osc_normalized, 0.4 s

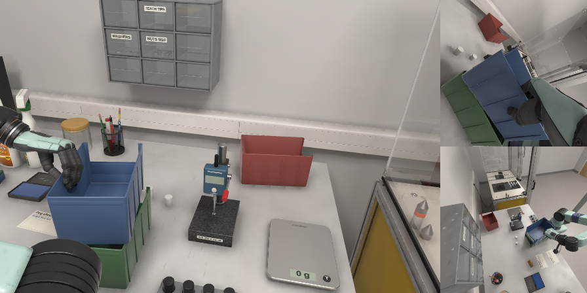R 304 159 211, -22 -37 -90, 49 -84 23, 0, tips 16 41 123, 22 53 125, 5 51 125, -12 49 121, -27 50 109. Camera -241 -267 632, 88 14 -46, 18 -98 4

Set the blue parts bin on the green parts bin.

[-0.002, 0.000, -0.015, 0.000, 0.000, 0.000, 1.00, 0.000, 0.000, 0.000, -0.003, -0.003, -0.001, 0.000, 0.000, 0.000, 0.000, 0.000, 0.000, 0.007, -0.002, -0.002]
